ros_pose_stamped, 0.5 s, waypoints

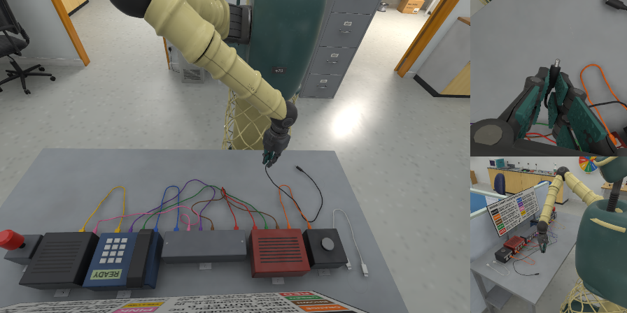R 498 -37 945, 0 0 -100, 72 69 0, 11. Base. Camera 1024 -234 1593, -64 7 -77, 3 100 6
pose: {position: {x: 0.4977, y: -0.0365, z: 0.9446}, orientation: {x: -0.394, y: -0.919, z: -0.001, w: 0.001}}
gripper: {position: 0.0111}
base: {forward: 0.0000, left: 0.0000, turn_left: 0.000}

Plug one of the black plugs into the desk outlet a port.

pose: {position: {x: 0.5047, y: -0.0719, z: 0.9498}, orientation: {x: -0.560, y: -0.829, z: 0.004, w: 0.000}}
gripper: {position: 0.0000}
